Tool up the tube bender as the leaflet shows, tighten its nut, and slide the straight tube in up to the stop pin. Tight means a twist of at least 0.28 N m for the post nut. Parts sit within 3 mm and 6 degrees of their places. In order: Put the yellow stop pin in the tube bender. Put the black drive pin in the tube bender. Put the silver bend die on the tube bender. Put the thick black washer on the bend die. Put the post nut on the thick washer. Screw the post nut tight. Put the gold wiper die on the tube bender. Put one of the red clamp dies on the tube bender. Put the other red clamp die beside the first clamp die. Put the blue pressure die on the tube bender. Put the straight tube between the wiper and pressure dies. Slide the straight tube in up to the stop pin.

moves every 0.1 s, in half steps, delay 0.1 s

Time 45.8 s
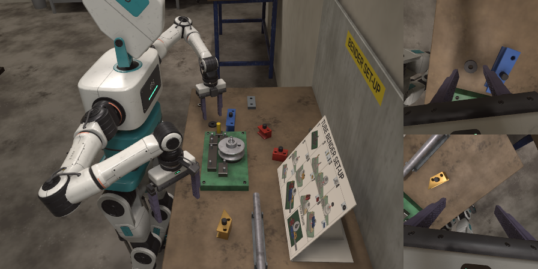C538 R467708439499600500424500435128e403664409 L498749610498600497593503538064e463664676

L500540500
L500544500
L498536501
L500524500
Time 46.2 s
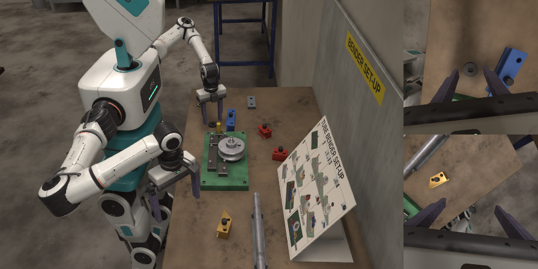C538 R467708439499600500424500435128e403664409 L498757610498600498593503538064e466665674

L500512500
hold
hold
L500500500500500500460
L500500500500500500460
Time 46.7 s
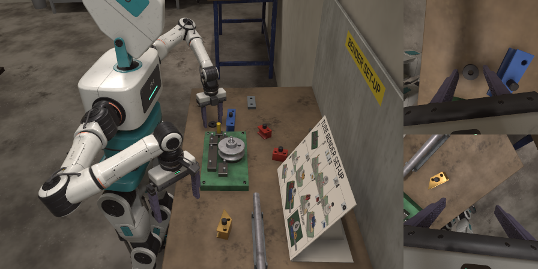C538 R467708439499600500424500435128e403664409 L498760610498600497593503538064e467666674

L500500500500500500460
L500500500500500500460
L500498500500500500490
L500498500500500500490
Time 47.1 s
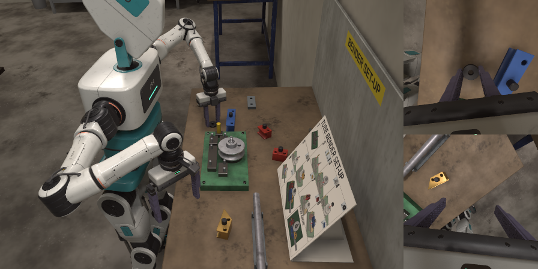C538 R467708439499600500424500435128e403664409 L498760610498600497593503538041e467666674

L500498500500500500490
L500488500
L502474499
L502462499
L500456500
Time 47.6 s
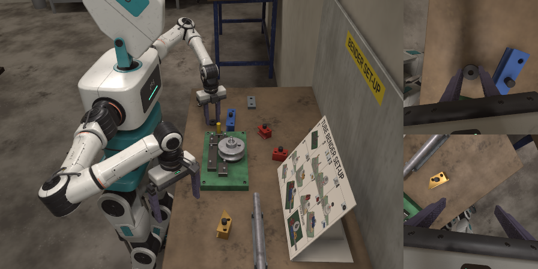C538 R467708439499600500424500435128e403664409 L498756610498600497593503538041e466665675

L500462500
L500474500
L500488500
hold
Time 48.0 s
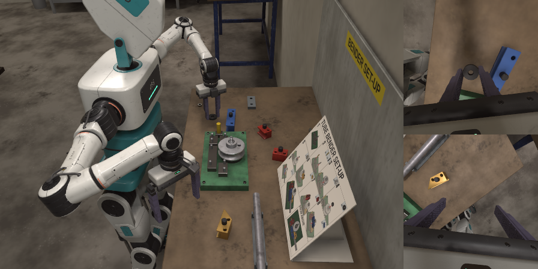C538 R467708439499600500424500435128e403664409 L498749610498600497593503538041e464664676

hold
L500484497
L503464493
L505442479
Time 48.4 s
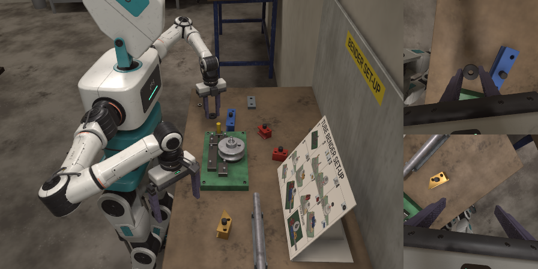C538 R467708439499600500424500435128e403664409 L498746610498600497593503538041e463664676

L509432461
L521438433
L529450410
L531460396
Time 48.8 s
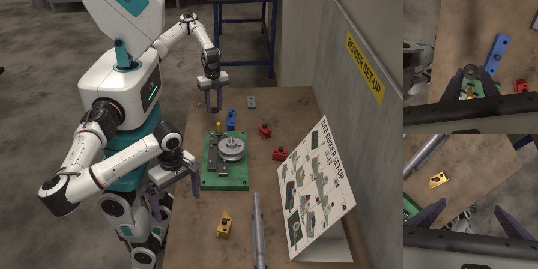C538 R467708439499600500424499435128e403664409 L501733599498600498593502538041e472658670

L531466392e586454407
L530468395e571458407
L531468399e558468409
L534470399e550476408
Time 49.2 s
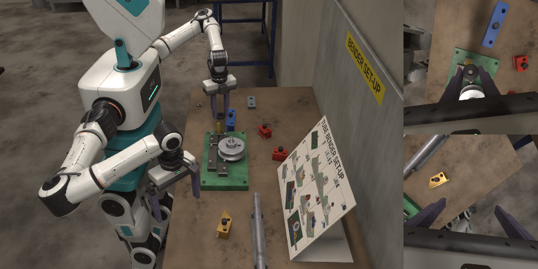C538 R467708439499600500424499435128e403664409 L508725576498600498593503538041e491648650

L535470398e542478404
L532472401e533480405
L527478407
L521496426
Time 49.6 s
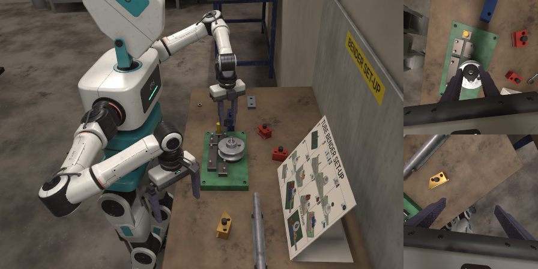C538 R467708439499600500424499435128e403664409 L515719554498600498593503538041e501643628

L514514451
L508524477
L501526494
L500516500
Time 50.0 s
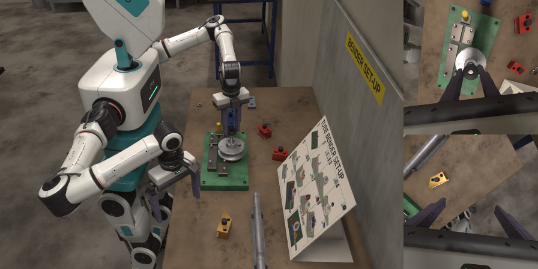C538 R467708439499600500424500435128e403664409 L517722544498600498593503538041e504644617

hold
hold
L501510502
L501520502
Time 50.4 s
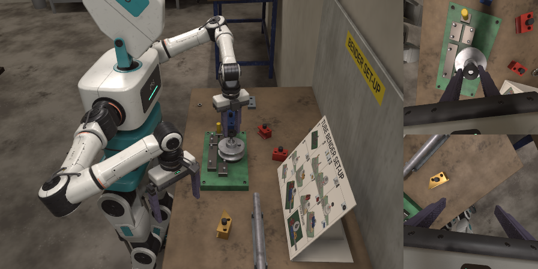C538 R467708439499600500424500435128e403664409 L517724544498600497593503538041e504645617

L500526503
L498526501
L500524500
L500522500
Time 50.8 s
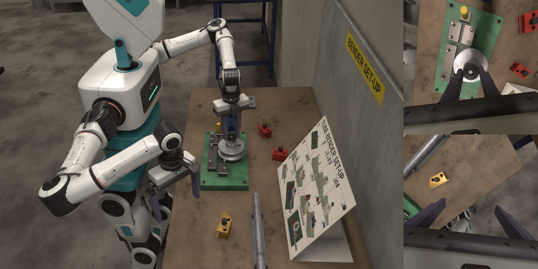C538 R467708439499600500424500435128e403664409 L517729544498600498593503538041e505647617

L500520500
L499514498
L500506500
L500502500
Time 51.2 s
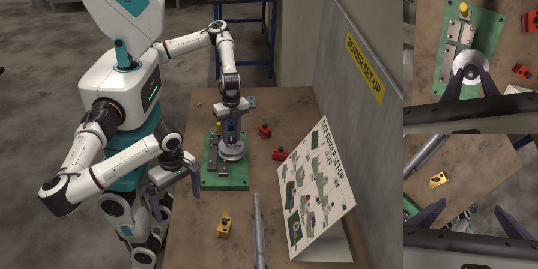C538 R467708439499600500424500435128e403664409 L517733544498600497593503538041e505649616

hold
hold
L500502500500500500514
L500502500500500500513
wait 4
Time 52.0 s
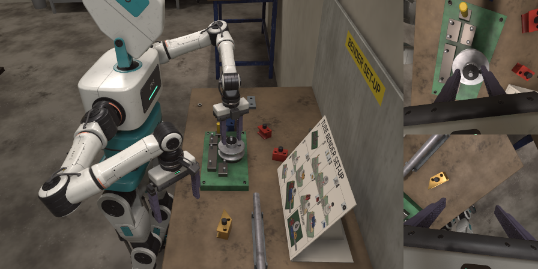C538 R467708439499600500424500435128e403664409 L517733544498600497593503538054e505649616

L500490500
L503474500
L502452506500498500488
L497432520500494500500
